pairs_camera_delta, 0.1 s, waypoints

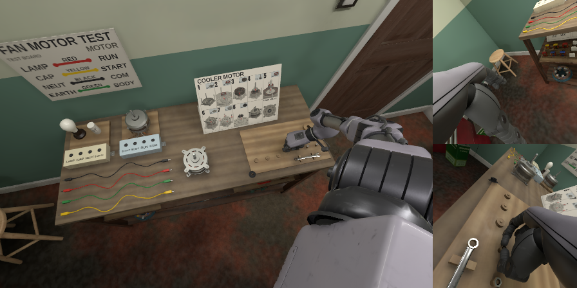R 373 31 1015, 0 42 91, -100 5 -2, 0, tips 15 35 108, 21 54 110, 5 43 67, -12 41 59, -27 38 54. L -314 637 536, 0 42 91, 91 38 -18, 96, tips 15 12 123, 26 -105 124, 5 -106 125, -16 -106 122, -40 -102 103. Base. Head -57 65. Camera 953, 0 -42 -91

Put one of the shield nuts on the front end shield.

R: position x=+1 y=-3 z=-5 rotation rx=+0.3 ry=+0.2 rz=+0.6 grip=+1 thumb thumb_x=+1 thumb_y=+7 thumb_z=-3 index index_x=-1 index_y=-8 index_z=-5 middle middle_x=+0 middle_y=+0 middle_z=-3 ring ring_x=+0 ring_y=+0 ring_z=-1 little little_x=+0 little_y=+1 little_z=-1 | L: position x=+0 y=+0 z=+0 rotation rx=+0.4 ry=+0.2 rz=+0.2 thumb thumb_x=+0 thumb_y=+0 thumb_z=+0 index index_x=+0 index_y=+0 index_z=+0 middle middle_x=+0 middle_y=+0 middle_z=+0 | base forward=+0 left=+0 turn_left=+0.0
